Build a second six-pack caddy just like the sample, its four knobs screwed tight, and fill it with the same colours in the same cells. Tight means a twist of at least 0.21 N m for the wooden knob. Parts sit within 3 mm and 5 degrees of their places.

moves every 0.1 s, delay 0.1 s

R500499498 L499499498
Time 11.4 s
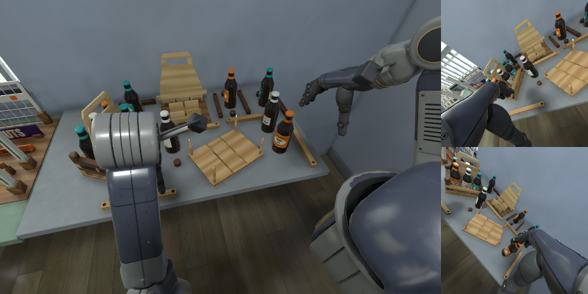C549 R558580346500600500453500588096t515488623i521606624m504606625r487607622l472604602e600593294 L461598323500600500547500412096t515512623i521394624m504394625r487393622l472396602e472614261 E472548

L494500495
L485501491500502500500
L478502487500503500500e497505495
L476502485500502500500e501504495
L476502485500502500500e500503496
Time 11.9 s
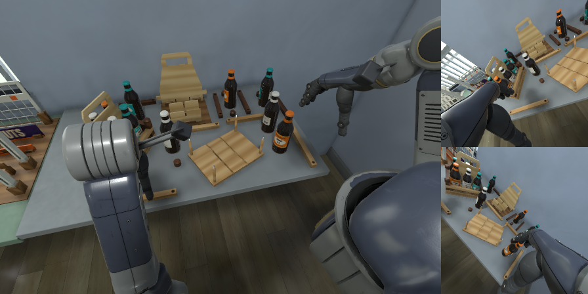C549 R558580346500600500453500588096t515488623i521606624m504606625r487607622l472604602e600593294 L454599319500600500544500410096t515512623i521394624m504394625r487393622l472396602e471615260 E472548

L474501485500503500500e499503498
L472501484500503500500e499501499
L470502482500503500500e500500500
L467502481500504500500e500499502
L466503480500504500500e499497505
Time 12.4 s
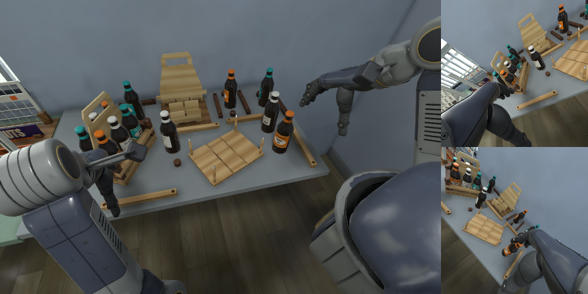C549 R558580346500600500453500588096t515488623i521606624m504606625r487607622l472604602e600593294 L437601310500600500538500408096t515512623i521394624m504394625r487393622l472396602e470616260 E472548

L466503480500504501500e501493508
R499499499 L466502479500504501500e504488513
L466502479500503500500e504483517
L466502479500503500500e502479521
L467502480500504501500e499476524
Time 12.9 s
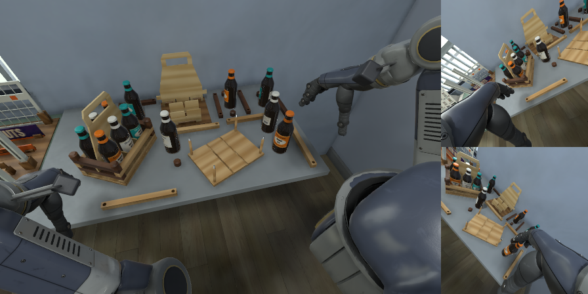C549 R558580347500600500453500588096t515488623i521606624m504606625r487607622l472604602e600593294 L419602299501600500532500405096t515512623i521394624m504394625r487393622l472396602e471608267 E472548

L467503480500504501500e494474525
L469503481500503500500e490472525
L471502482500503500500e487471524
L473501483500503501500e484472521
L475501484499503501500e482474519
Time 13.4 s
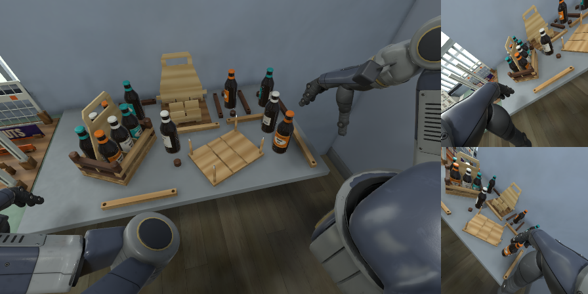C549 R558580347500600500453500588096t515488623i521606624m504606625r487607622l472604602e600593294 L404603291501600501526501403096t515512623i521394624m504394625r487393622l472396602e467596279 E472548

L477501486499503501500e481477516
L479501488500502500500e480480513
L485501491500502500500e485487508
L493501495
hold
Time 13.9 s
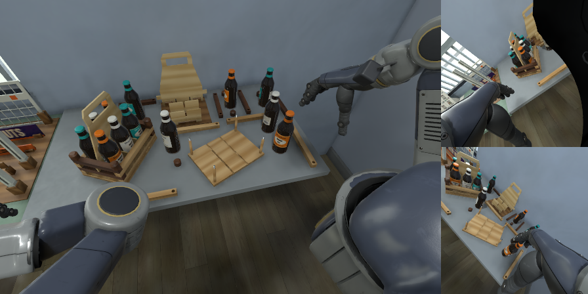C549 R558580347500600500453500588096t515488623i521606624m504606625r487607622l472604602e601593294 L394604285500600500522500402096t515512623i521394624m504394625r487393622l472396602e457584287 E472548

hold
L500499499
hold
hold
L498499498
hold
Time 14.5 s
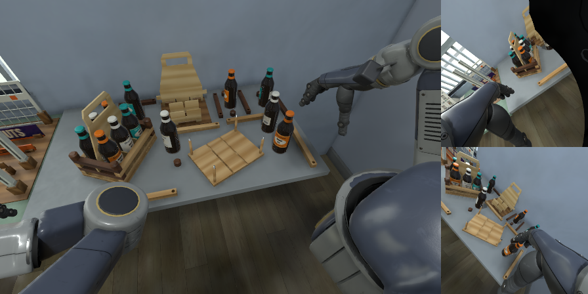C549 R558580347500600500453500588096t515488623i521606624m504606625r487607622l472604602e600593294 L393604285500600500522500402096t515512623i521394624m504394625r487393622l472396602e456584287 E472548

hold
L500500498
hold
Li501500500r500511501l500502501
Li502500500m501500500r500542494l502524507
Li502500500m502500500r502563467l506554496
Lr503551448l507561468
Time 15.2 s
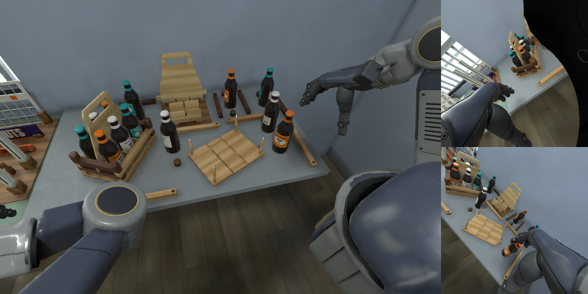C549 R558580347500600500453500588096t515488623i521606624m504606625r487607622l472604602e600593294 L393604285500600500522500402096t515512623i522395624m504394625r487410622l472403605e456584287 E472548

Lr502523457l505538455
Ll501511465
Ll500500486
Lt500499500i501502501m500501500r500499495l500499494
L503503504t500491501i500512501m500509500e512495500
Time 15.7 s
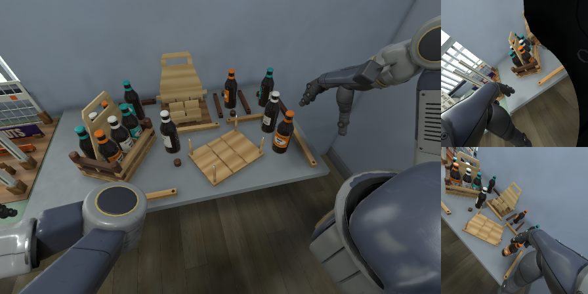C549 R558580347500600500453500588096t515488623i521606624m504606625r487607622l472604602e600593294 L393604285500600500522500402096t515512623i523394624m506394625r490461570l478462563e456584287 E472548

L510508511t500489501i500514501m500512500e526491498
L514510517t500485501i500511500m500512500e535487497
L515511519t500488500i500510499m500512500e536486495
L516512521t500487500i500511500m500512500e533494491
L517513522t500486500i500512500m500512500e531503487
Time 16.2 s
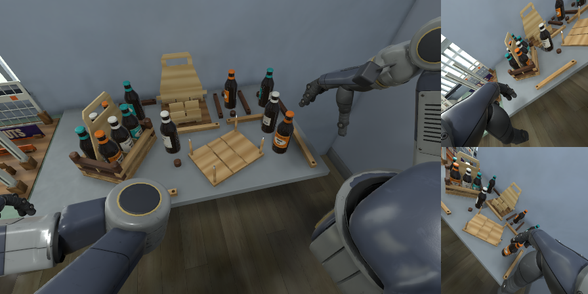C549 R558580347500600500453500588096t515488623i521606624m504606625r487607622l472604602e600593294 L399609293500600500522500402068t515494624i523413625m506411625r490460566l478461560e472579284 E472548

L518513523t500488500i500511500m500512500e530507485
L520513526t500497500i500505500m500505500e529507484
L521514527t500498500i500503500m500505500e526514481
L522515528t500501500m500501500
L521517529t500491499i500505499m500505499r500500498l501500498
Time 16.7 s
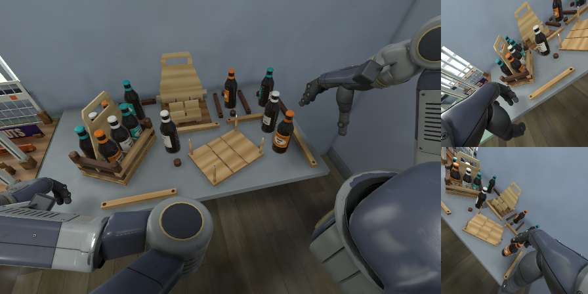C549 R558580346500600500453500588096t515488623i521606624m504606625r487607622l472604602e600592294 L409616306500600500522500402045t515484624i523424625m506423625r490460566l478461560e484583277 E472548

L521517529t500498500i500501500m500501500r501500500l501500500
L522516529t500492499i500504500m500505499r500500499l500500499
L523516530t500502500i500498500m501499500r500500501l500500501e514503487
L520517529i500498500e510502490
L517519525e506505491
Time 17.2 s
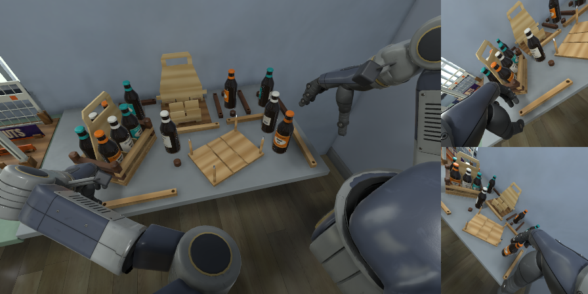C549 R558580346500600500453500588096t515488623i521606624m504606625r487607622l472604602e600592294 L423626325500600500522500402036t515478624i523427625m506427625r490460566l479461559e494587268 E472548

L514523520e503508492
L511525516e501510493
L508526512e500510494
L506526510e498510496
L505525509e498510496
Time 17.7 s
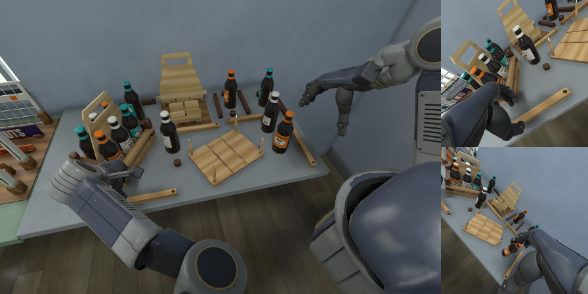C549 R558580346500600500453500588096t515488623i521606624m504606625r487607622l472604602e600593294 L430640335500600500522500402040t515480624i523426625m507425625r490460566l479461560e494592264 E472548

L505523508e497509497
L503516505e498506497
L501507501
hold
hold
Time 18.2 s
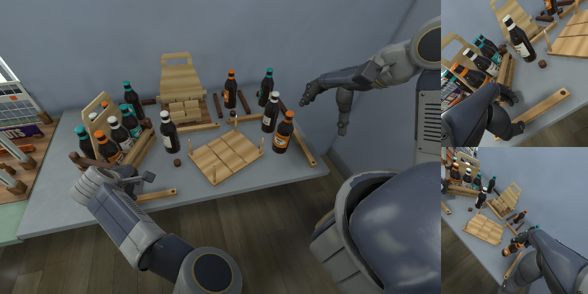C549 R558580346500600500453500588096t515488623i521606624m504606625r487607622l472604602e600593294 L431649338500600500522500402040t515480624i523426625m507425625r490460566l479461560e493595263 E472548

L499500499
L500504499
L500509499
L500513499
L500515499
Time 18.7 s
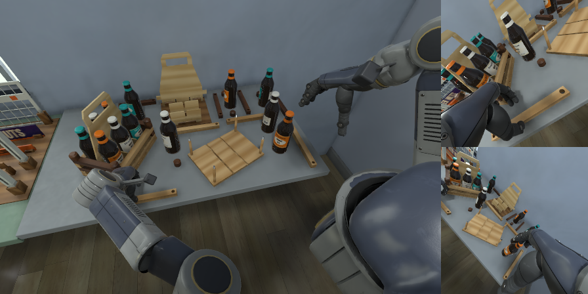C549 R558580346500600500453500588096t515488623i521606624m504606625r487607622l472604602e600593294 L432652338500600500522500402040t515480624i523426625m507425625r490460566l479461560e492597262 E472548

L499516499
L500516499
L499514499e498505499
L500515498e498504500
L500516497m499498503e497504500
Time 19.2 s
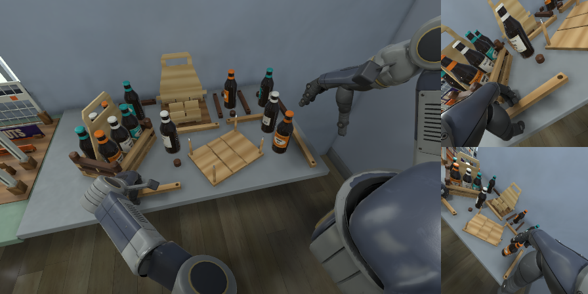C548 R558580347500600500453500588096t515488623i521606624m504606625r487607622l472604602e600593295 L431657340499600503522503403038t515480624i523427624m507428623r490460566l479461560e491599262 E472548

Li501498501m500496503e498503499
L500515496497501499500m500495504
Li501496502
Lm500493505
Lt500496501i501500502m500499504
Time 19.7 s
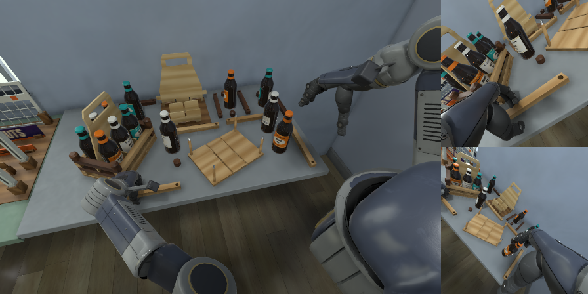C548 R558580347500600500453500588096t515488623i521606624m504606625r487607622l472604602e599593295 L431657341499600505522505403037t515480624i523428625m506429623r490460566l479461560e491600262 E472548

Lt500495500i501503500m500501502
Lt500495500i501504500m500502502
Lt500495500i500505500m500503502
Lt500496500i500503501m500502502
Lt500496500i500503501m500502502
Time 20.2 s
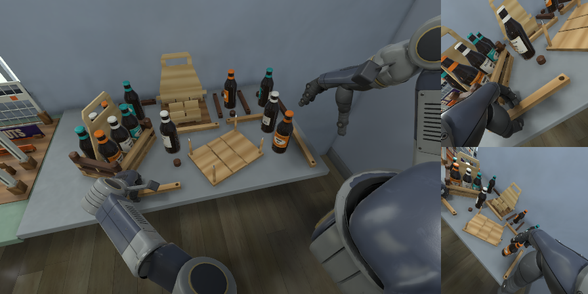C548 R558580347500600500453500588096t515488623i521606624m504606625r487607622l472604602e600593295 L431657341499600505522505403027t515474624i523432625m507432623r490460566l479461560e491600261 E472548

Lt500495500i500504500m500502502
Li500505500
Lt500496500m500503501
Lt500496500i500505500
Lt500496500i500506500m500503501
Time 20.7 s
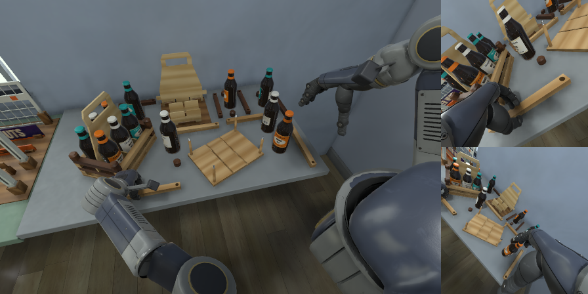C548 R558580347500600500453500588096t515488623i521606624m504606625r487607622l472604602e600593295 L431657341499600505522505403019t515467624i523433626m507434624r490460566l479461560e491600262 E472548

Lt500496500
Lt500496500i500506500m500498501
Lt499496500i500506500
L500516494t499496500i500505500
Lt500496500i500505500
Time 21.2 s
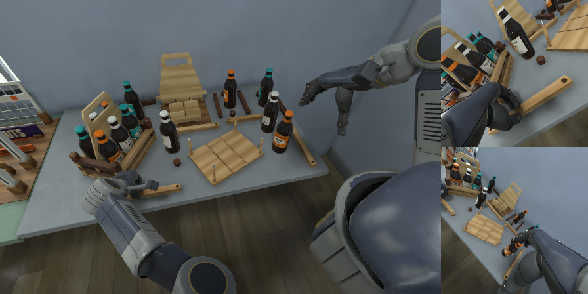C548 R558580347500600500453500588096t515488623i521606624m504606625r487607622l472604602e599593295 L431657341499600505522505403011t515462625i524438625m506436623r490460566l479461560e491600262 E472548

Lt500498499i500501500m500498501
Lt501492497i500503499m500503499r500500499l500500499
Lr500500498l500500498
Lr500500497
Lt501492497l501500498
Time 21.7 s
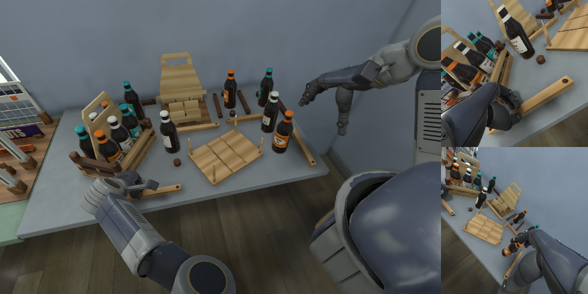C548 R558580347500600500453500588096t515488623i521606624m504606625r487607622l472604602e600593295 L431657341500600504522504403010t515462624i524439625m507435624r490460565l478461559e490600262 E472548

L500513495
L500506495t501490497i499505499m500502500r500499499l500499499
L500498495i499506499r500499499l500499499
L500491496t501492497m499503499r500499498
L500485498t501491497i499506498m499503499l500500499
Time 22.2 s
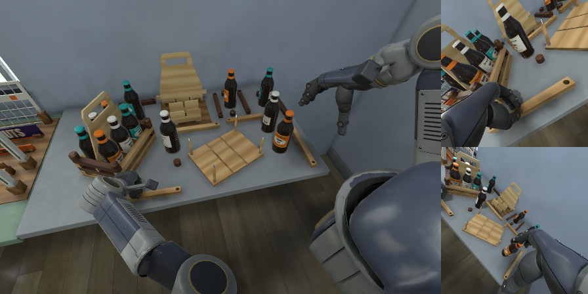C549 R558580347500600500453500588096t515488623i521606624m504606625r487607622l472604602e600592294 L431656339500600501522501402005t515457623i524440625m507435625r490459563l479460557e491599261 E472548

L500488498t502490496i499506498m499504498
Lt502489496m500505498l500500499
Lt503488495i499506498m500506498r500500499
Lt503487495i499507498
L500499500
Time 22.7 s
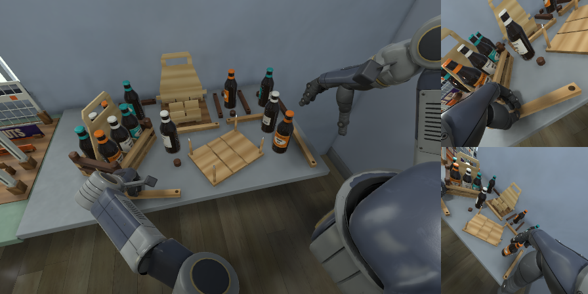C549 R558580346500600500453500588096t515488623i521606624m504606625r487607622l472604602e600592294 L431653339500600501521501402004t514457623i524441625m506435625r490459561l478460555e492598262 E472548

L502499502t502496498i499501499m500502499r500500501e501495502
L505500504t501515501i501489500m500493500r500501503l501501502
L506501504t501527501i501485500m500487500r500502504l501501504
L506501504499501500500t500528502i500482501m500487501
L506500505t500517500r500500502l500500502
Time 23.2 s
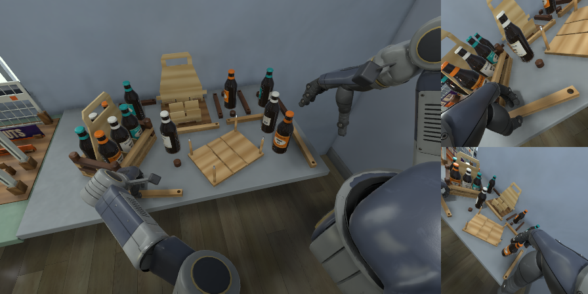C549 R558580346500600500453500588096t515488623i521606624m504606625r487607622l472604602e600593294 L434654341500600500521500402039t515479624i524427625m506424625r490461564l479461559e492596263 E472548

L505501505l500500501
L503501502t500502500i500498500m500499500r500499501
L501500500
hold
hold
hold
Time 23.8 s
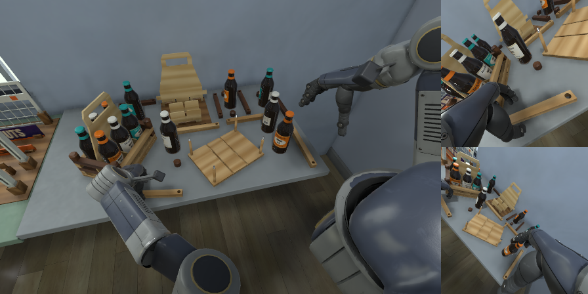C549 R558580346500600500453500588096t515488623i521606624m504606625r487607622l472604602e600593294 L436654343500600500521500402050t515486624i524421626m506421625r490460566l479461560e492596263 E472548

L500501499500503500500
L501502499500506500500
L501504499500507500500
L501505499501507500500
L500505499501507500500
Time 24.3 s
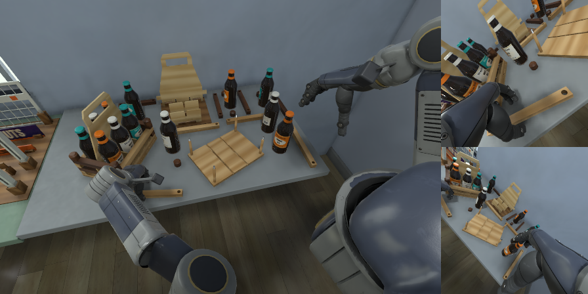C549 R558580346500600500453500588096t515488623i521606624m504606625r487607622l472604602e600593294 L436656343500600500511500401050t515486624i524421626m506421625r490460566l479461560e491598263 E472548

L500504499500507500500
L501505499500505500500
L501506499
L500506499e499499502
L500505499
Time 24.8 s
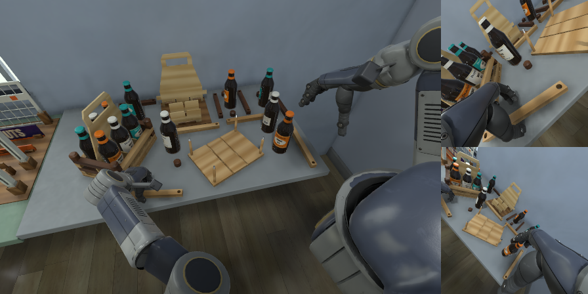C549 R558580346500600500453500588096t515488623i521606624m504606625r487607622l472604602e600593294 L437659343499600500504500400050t515486624i524421626m506421625r490460566l479461560e489600263 E472548

L500504499
L499505499
L499505499
hold
L500501498
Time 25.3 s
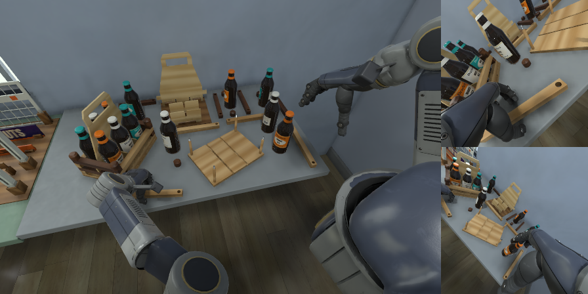C549 R558580346500600500453500588096t515488623i521606624m504606625r487607622l472604602e600593294 L437661343500600500504500400050t515486624i524421626m506421625r490460566l479461560e488600263 E472548

hold
hold
Lt500498500i500502500m500502500
Lt500494500i500505500m500505500
Li500505500
Lt500495500i500506500m500505500
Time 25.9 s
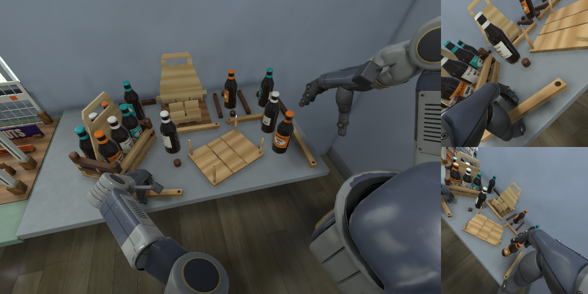C549 R558580346500600500453500588096t515488623i521606624m504606625r487607622l472604602e600593294 L437661343500600500504500400044t515483625i524424626m506424625r490460566l479461560e488601263 E472548

Lt500496500i500506500m500505500
Lt500496500i500506500m500505500
Lt500496500i500506500m500505500
Lt500496500i500506500m500505500
Lt500495500i500506500m500505500
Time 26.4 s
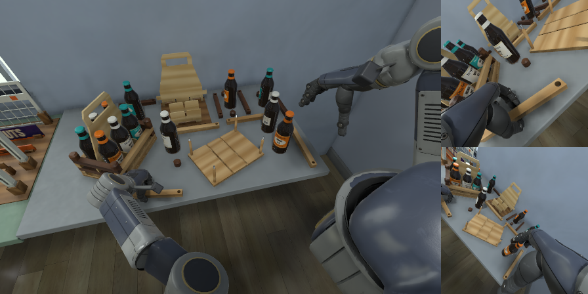C549 R558580346500600500453500588096t515488623i521606624m504606625r487607622l472604602e600593294 L437661343500600500504500400029t515477625i524433626m506432625r490460566l479461560e488601263 E472548

Lt500495500i500506500m500505500
Lt500495500i500506500m500505500
Lt500495500i500506500m500505500
Lt500500499i500502500m500505500
Lt500500499m500505500
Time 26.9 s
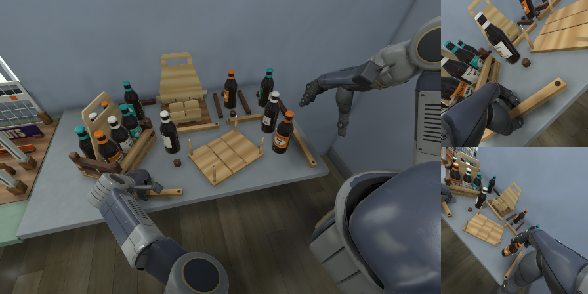C549 R558580346500600500453500588096t515488623i521606624m504606625r487607622l472604602e600593294 L437661343500600500504500400018t515472625i524440626m506440626r490460566l479461560e488601263 E472548

Lt501487497i499508497m500504498
Lt503471491i497514495m499509495r500500497l500500498
Lt504459482i496520491m499515491l501500497
Lt505460481i496521491m499517491r500500497
R500496498 L499497499i496522490m499518490r500500497l501499497
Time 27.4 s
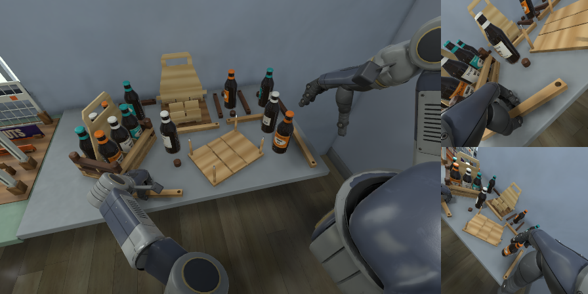C549 R558580346500600500453500588096t515488623i521606624m504606625r487607622l472604602e600593294 L437661343500600500504500400014t515470624i527442626m508440625r491460563l479461557e488601263 E472548

R500490498e500491500 L499490499i493520491e499490502
R499482498e499483500 L500481499t507461481r500500497l500500498e499481502
R499476498e500477501 L500475499t510461481r499500497l500500498e500477501
R499474498e500476503 L500474498e500478501
R500475498e500477502 L500475499t510461481m494519490r500499498l500499498e500478501
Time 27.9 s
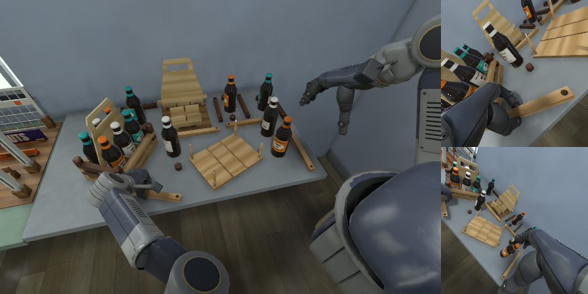C549 R558579346500600500453500588096t515488623i521606624m504606625r487607622l472604602e600591295 L437660343500600500504500400013t512470624i523443626m511440625r490460559l479460554e489600263 E472548

R500477499e499479501 L500477500e499478502
R500478499e499480501 L500478499e499478501
R499480498e500480498 L499480499t510461481r499499499l500499499e499479501
R499485498e499484496 L499485498e498481500
L500492498t511460481m494520489l500499499
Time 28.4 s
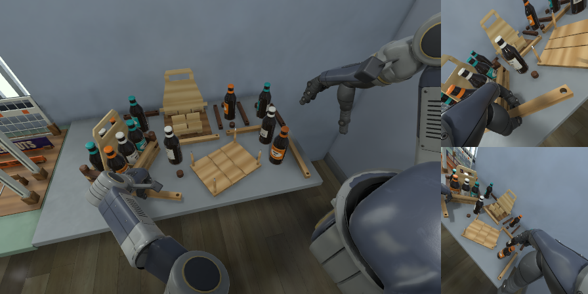C549 R558580346500600500453500588096t515488623i521606624m504606625r487607622l472604602e600592294 L436661343500600500504500400013t513470624i523443626m511441625r490459557l478459552e488600263 E472548

Lr500499499
hold
hold
L499499499
L499499498
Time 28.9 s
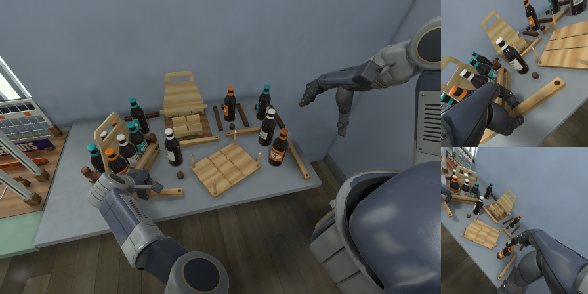C549 R558580346500600500453500588096t515488623i521606624m504606625r487607622l472604602e600593294 L437661343500600500504500400014t517470625i523442626m510442624r490458556l478458551e488600263 E472548

L503497495500497500500
L507495492500492500500
R500498498 L509493490500490500500
L509492489500490500500
L510492488500489500500
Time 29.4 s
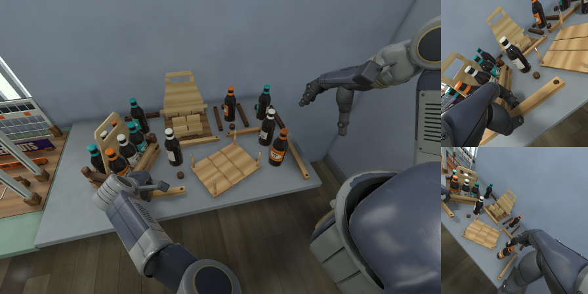C549 R558580346500600500453500588096t515488623i521606624m504606625r487607622l472604602e600592294 L440659340500600500517500401014t517470625i523442626m510442624r490458556l478458551e495599258 E472548

L510492488500487500500e519487488
L512492487500486500500e520483488
L513492486500486500500e520482487
L514490486500486500500
L515489486500485500500
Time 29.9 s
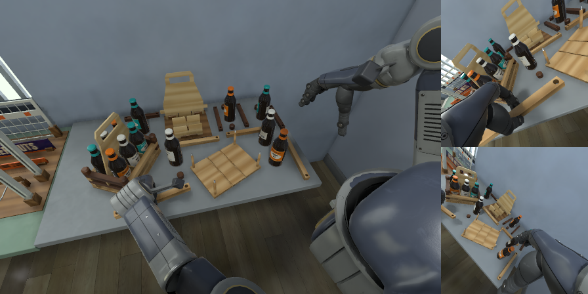C549 R558580346500600500453500588096t515488623i521606624m504606625r487607622l472604602e600593294 L447655333500600500542500409014t518470625i523442626m510442624r490458556l478458551e505590250 E472548

L514490486500485500500
L512491485500485500500t505460480i497519491r500499499
L511491486500486500500
L510492486500487500500
L510492487499488500500
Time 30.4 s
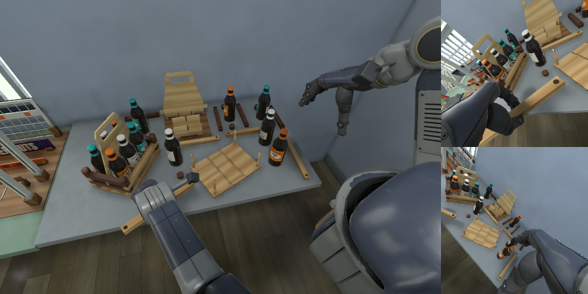C549 R558580346500600500453500588096t515488623i521606624m504606625r487607622l472604602e600593294 L454650326500600501565501424014t518470625i524442626m510442624r490457556l478458551e513582242 E472548

L510493488499488499500i496519492e506492490
L509493490500489499500e505494490
L508494491500491500500e504498490
L505496494500494500500
L502498497500498500500
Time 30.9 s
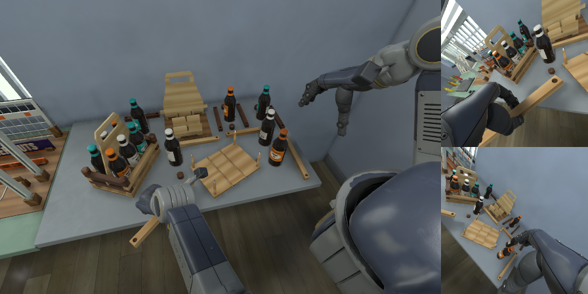C549 R558580347500600500453500588096t515488623i521606624m504606625r487607622l472604602e600593294 L458647321500600501577500437013t518470625i523441626m509442624r490457556l478458551e515580237 E472548

hold
hold
hold
Lt503460481 B505498497
B514493492
B524487487
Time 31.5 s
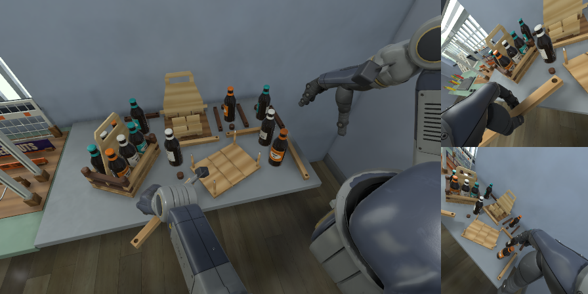C548 R558580347500600500453500588096t515488623i521606624m504606625r487607622l472604602e600593295 L458647322500600501577500437013t518470625i523441626m509442624r490457556l478458551e515580237 E472548

B533482482
B541478477
B548474473
B553472471
B555470469
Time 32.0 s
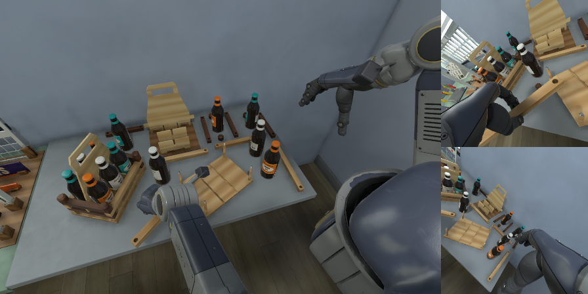C548 R558580347500600500453500588096t515488623i521606624m504606625r487607622l472604602e600593295 L459647322500600501577500437014t517470625i523441626m509442624r490457556l478458551e516580237 E472548

B556470468
B555470469
B552472471
B547474473
B541478477
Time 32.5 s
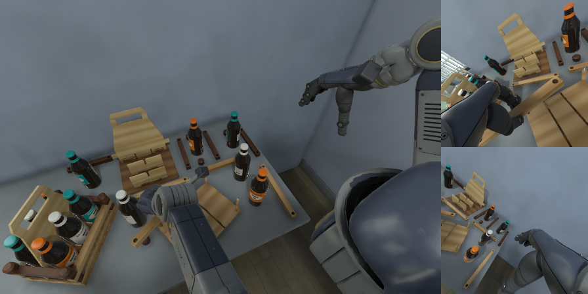C549 R558580346500600499453500588096t515488623i521606624m504606625r487607622l472604602e601593295 L458647321500600500577500437014t517470625i523441626m509442624r490457556l478458551e516580238 E472548

B533483482
B523488487
B513493492
hold
hold
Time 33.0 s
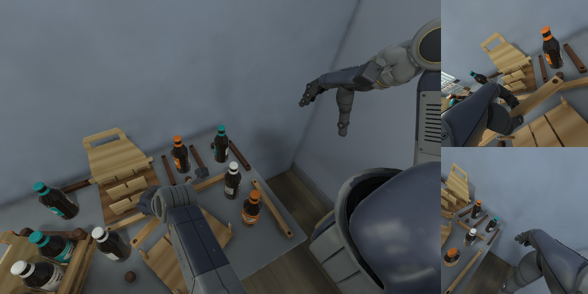C549 R558580345500600499453500588096t515488623i521606624m504606625r487607622l472604602e600592292 L458647320500600500577500437014t517470625i523441626m509442624r490457556l478458551e516579234 E472548

hold
hold
Lt503460480
hold
hold
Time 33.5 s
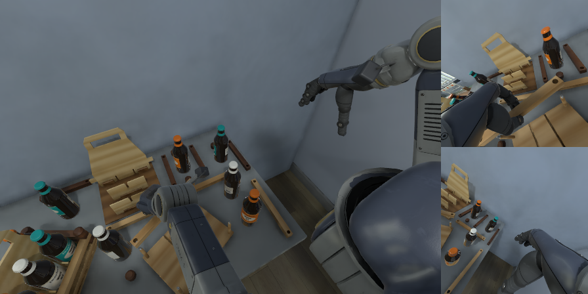C549 R558580347500600500453500588096t515488623i521606624m504606625r487607622l472604602e600593294 L458647322500600500577500437013t517470624i523441626m509442624r490457556l478458551e515580237 E472548

hold
hold
hold
E506503
E526514
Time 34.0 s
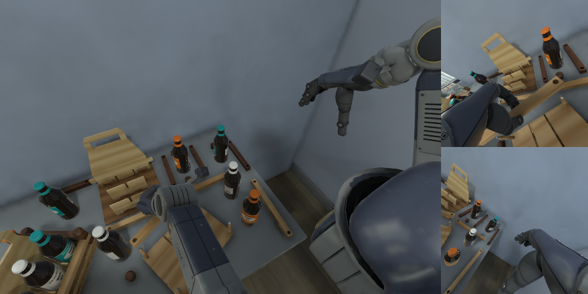C548 R558580346500600500453500588096t515488623i521606624m504606625r487607622l472604602e600593294 L458647321500600501577500437013t517470624i523441626m509442624r490457556l478458551e515580237 E472548

E555529
E577541
E580542
E559531
hold
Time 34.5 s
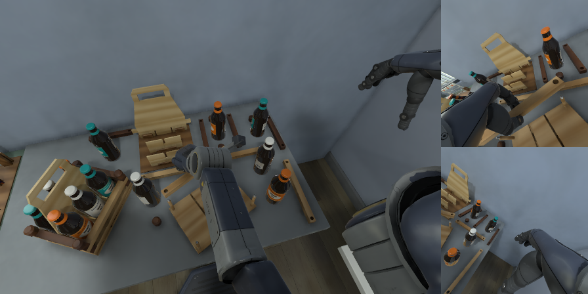C557 R587577328500600500479500598096t515488623i521606624m504606625r487607622l472604602e613590266 L485644331500600500557500418013t517470624i523441626m509442624r490457556l478458551e516577234 E488557

hold
hold
Lt502460480
hold
hold
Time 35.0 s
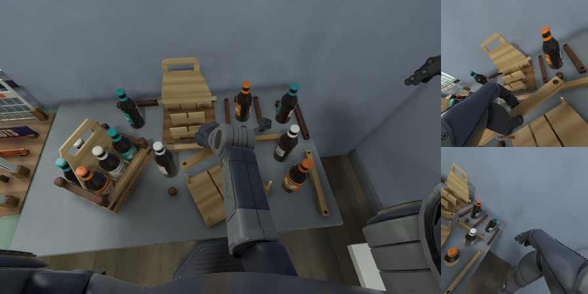C560 R597576319500600500490500600096t515488623i521606624m504606625r487607622l472604602e616589254 L496643333500600500547500412013t516470624i523441626m509442624r490457556l478458551e516576233 E494560

L498505498500501500500
L498511497
L498513496500502499500
L498512496500502499500t506461481m495521489
L497512496501502500500
